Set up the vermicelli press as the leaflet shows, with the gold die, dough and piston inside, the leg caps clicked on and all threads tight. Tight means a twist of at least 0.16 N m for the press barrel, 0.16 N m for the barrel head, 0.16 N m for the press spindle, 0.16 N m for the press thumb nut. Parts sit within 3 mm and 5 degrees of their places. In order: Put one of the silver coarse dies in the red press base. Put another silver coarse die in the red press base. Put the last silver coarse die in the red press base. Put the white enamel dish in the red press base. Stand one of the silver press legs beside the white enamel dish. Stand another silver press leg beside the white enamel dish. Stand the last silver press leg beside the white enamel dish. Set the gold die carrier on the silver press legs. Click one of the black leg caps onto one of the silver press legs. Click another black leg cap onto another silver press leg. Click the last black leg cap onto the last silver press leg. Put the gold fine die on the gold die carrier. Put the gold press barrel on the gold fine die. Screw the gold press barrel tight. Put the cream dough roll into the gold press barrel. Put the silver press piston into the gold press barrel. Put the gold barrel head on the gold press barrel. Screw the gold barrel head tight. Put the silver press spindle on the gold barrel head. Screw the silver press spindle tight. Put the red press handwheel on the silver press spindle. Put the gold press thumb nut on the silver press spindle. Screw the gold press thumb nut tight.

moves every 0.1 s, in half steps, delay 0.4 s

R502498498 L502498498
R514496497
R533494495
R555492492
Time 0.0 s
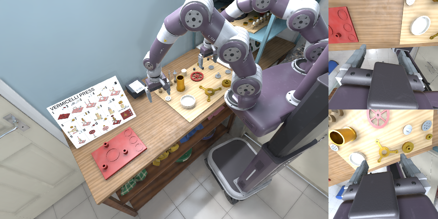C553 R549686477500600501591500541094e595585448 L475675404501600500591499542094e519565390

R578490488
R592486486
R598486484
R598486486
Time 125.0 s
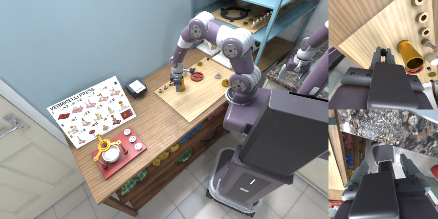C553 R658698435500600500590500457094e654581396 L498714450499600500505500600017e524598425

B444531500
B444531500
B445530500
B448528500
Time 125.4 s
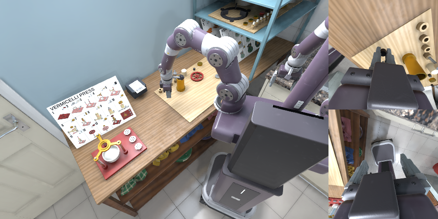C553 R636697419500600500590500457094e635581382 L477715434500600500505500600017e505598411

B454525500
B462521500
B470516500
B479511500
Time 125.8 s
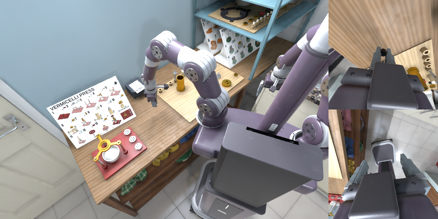C553 R616697405501600500590500457094e613581366 L457715420500600500505500600017e483598394

B490505500
hold
hold
hold
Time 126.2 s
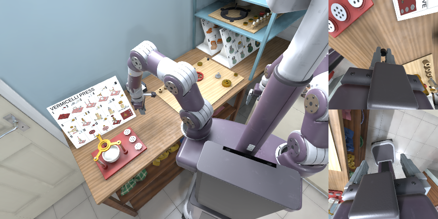C553 R602697394501600501590500457094e601581357 L442715409500600500505500600017e470598385

hold
hold
hold
hold
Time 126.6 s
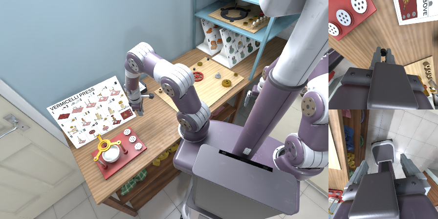C553 R602697393500600500590500457094e600581356 L442714408499600500505500600017e470598385

hold
L492492483500492500500
L479486466500484500500
L465476446500476500500
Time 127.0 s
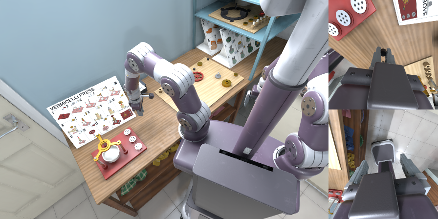C553 R601697393501600500590500457094e600581356 L441715408500600500505500600017e470598385

L455470431500468500500
L452468423500464500500
L452468423498464500500
L450468422498464500500
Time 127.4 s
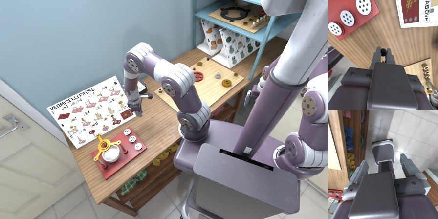C553 R601697393500600500590500457094e600581356 L437712402500600500494500600017e468596380

L450468422498464502500
L450468422498464502500
L450470422498462500500
L450472422498462500500
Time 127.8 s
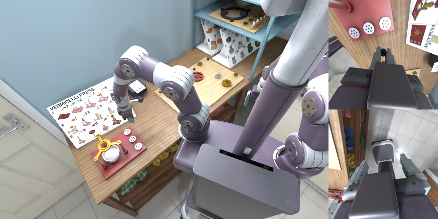C553 R601697393500600500590500457094e600581356 L426705386500600501467499595017e464592369

L450474420498464500500
L448478420498464500500
L448482420498464502500
L448486420500464502500
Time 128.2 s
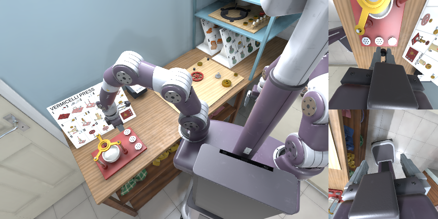C553 R601697393500600500590500457094e600581356 L415699369500600500442500582017e461591359

L448488420500462502500
L450494420498464500500
L453500427498468500500
L464508444498476502500
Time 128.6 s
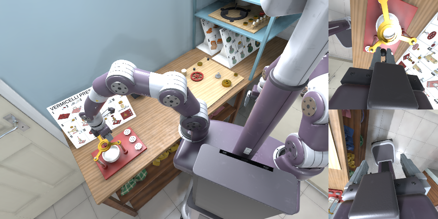C553 R601697393500600500590500457094e600581356 L404696355500600500425500566017e456594350

L477514465498488502500
L492510485500496502500
L498502496500498502500
hold
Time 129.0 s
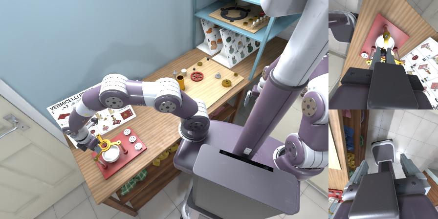C553 R601697393500600501590500457094e600581356 L393695339501600500411501545017e450600343

hold
hold
hold
L504498502
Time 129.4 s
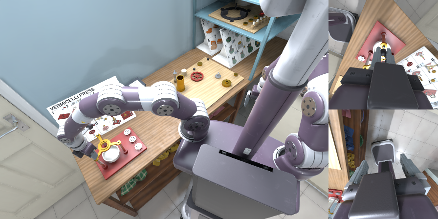C553 R601697393500600501590500457094e600581356 L391697335500600500409500542017e449602342

hold
hold
hold
L500500498
L498504498
